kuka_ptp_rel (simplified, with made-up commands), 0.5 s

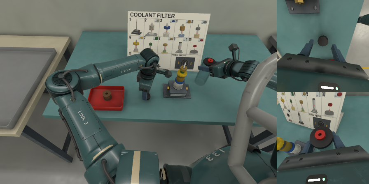R joints 75 42 -77 104 -132 48 39, 600 -86 971, 71 43 -56, 53 -85 1, 56. L joints 97 44 -102 100 -86 82 -48, 471 197 903, 0 0 -100, -97 24 0, 61. Torso joints 348. Base. Camera 34 207 1483, 60 4 -80, 6 -100 0

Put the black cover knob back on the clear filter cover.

R: PTP_REL {A1 8.47, A2 -0.03, A3 4.41, A4 2.97, A5 12.78, A6 7.41, A7 -5.59}
R: GRIP(47.8)
L: PTP_REL {A1 -3.47, A2 -0.57, A3 -1.35, A4 -0.67, A5 -2.93, A6 -3.21, A7 0.33}
L: GRIP(29.1)
